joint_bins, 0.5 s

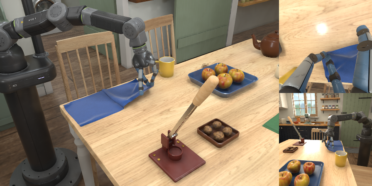R joints -56 71 -51 39 -129 -69 -9, 584 470 69, 19 16 -97, -80 -55 -25, 0, tips 0 -7 149, 103 0 138, 0 8 152, -103 0 138. Camera 1381 -106 603, -72 47 -51, 56 82 -4

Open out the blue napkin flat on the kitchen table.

133 143 128 115 134 142 151 21 128 112 130 135 128 123 128 147 130 122 128 123
